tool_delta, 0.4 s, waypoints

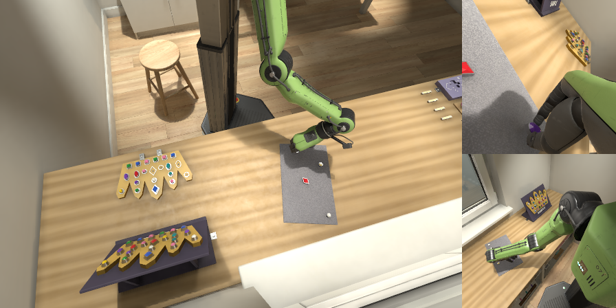R 269 839 407, -7 98 20, -94 1 -35, 5, tips 15 32 125, 16 60 126, 7 44 68, -10 41 60. Base. Camera 882, 0 91 42, 100 0 0

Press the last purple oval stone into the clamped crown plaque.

R515542485496495468495t501505499i501495499m500500500r500500500 B500500500
